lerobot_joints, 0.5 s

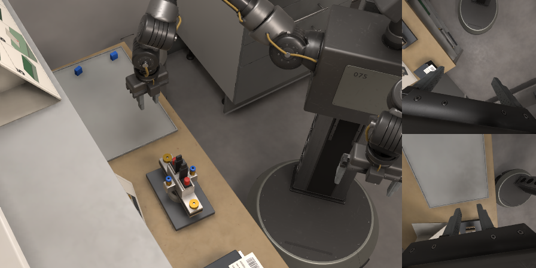R joints 26 124 -40 120 -65 21 58, 237 -615 157, 0 1 -100, -74 68 0, 36. L joints 150 -7 -124 89 -46 60 -168, 457 -20 342, 0 0 -100, 0 100 0, 110. Torso joints 705. Base. Camera 1225 -267 1502, -56 -11 -82, -25 97 5
{"right_j1.pos": 25.6, "right_j2.pos": 123.9, "right_j3.pos": -40.2, "right_j4.pos": 120.0, "right_j5.pos": -65.4, "right_j6.pos": 21.4, "right_j7.pos": 58.4, "right_grip.pos": 33, "left_j1.pos": 149.8, "left_j2.pos": -7.0, "left_j3.pos": -124.2, "left_j4.pos": 88.6, "left_j5.pos": -45.7, "left_j6.pos": 60.1, "left_j7.pos": -168.2, "left_grip.pos": 100, "t1.pos": 705.2, "forward.pos": 0.0, "left.pos": 0.0, "turn_left.pos": 0.0}

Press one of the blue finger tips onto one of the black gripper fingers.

{"right_j1.pos": 36.2, "right_j2.pos": 129.2, "right_j3.pos": -66.8, "right_j4.pos": 109.5, "right_j5.pos": -57.9, "right_j6.pos": 21.6, "right_j7.pos": 33.0, "right_grip.pos": 33, "left_j1.pos": 149.8, "left_j2.pos": -7.1, "left_j3.pos": -124.2, "left_j4.pos": 88.5, "left_j5.pos": -45.7, "left_j6.pos": 60.1, "left_j7.pos": -168.2, "left_grip.pos": 100, "t1.pos": 705.2, "forward.pos": 0.0, "left.pos": 0.1, "turn_left.pos": 0.0}
